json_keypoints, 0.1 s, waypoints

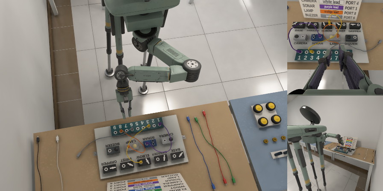R 627 -194 199, 64 -3 -77, -4 -100 1, 20. Base. Camera 1085 -290 1533, -37 15 -92, 24 97 6
{"arm": {"points": [549.9, -190.6, 290.9, 627.5, -174.4, 198.6, 625.8, -214.5, 198.9]}, "base": [0.0, 0.0, 0.000]}

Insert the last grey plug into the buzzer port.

{"arm": {"points": [549.7, -190.8, 291.4, 627.3, -174.5, 199.1, 625.6, -214.6, 199.3]}, "base": [-0.4, -11.9, 0.000]}
